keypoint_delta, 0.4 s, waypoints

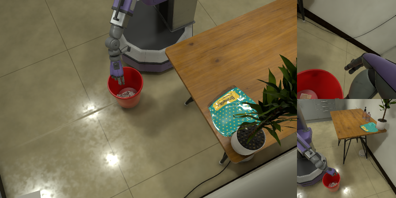R -193 1498 795, 1 100 3, 12 3 -99, 70, tips 15 5 122, 23 90 123, 6 90 123, -9 32 78, -18 32 70. Camera 1907, -2 92 40, 100 2 0

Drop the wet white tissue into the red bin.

R483455462499500503500499494t500499500i500500500m500500499r500500500l500500501
